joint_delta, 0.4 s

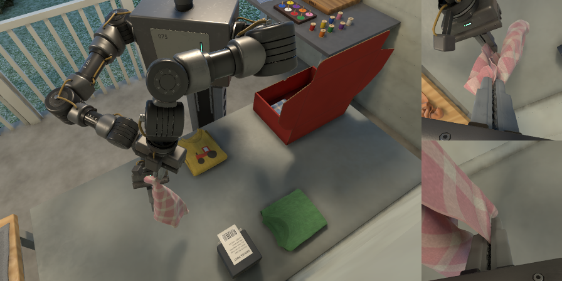R joints 79 13 -92 97 -41 -54 122, 643 42 1002, 76 34 -56, 42 -91 0, 2. L joints 122 14 -108 77 -71 31 150, 614 90 1205, 14 -23 -96, 16 97 -20, 2. Torso joints 780. Base. Camera 866 322 1777, -55 -18 -82, -25 97 -5

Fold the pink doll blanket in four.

R517576463504625677332499 L504505486536511487489498 B500500500
